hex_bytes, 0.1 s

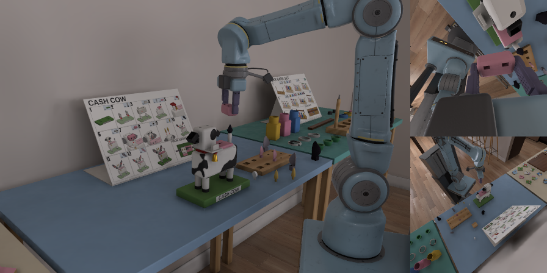R 84 183 939, 0 100 0, -37 0 93, 53. Base. Camera 461, 0 27 96, 100 -2 0

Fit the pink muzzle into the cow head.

86D7F08018017FF9CF656800800800
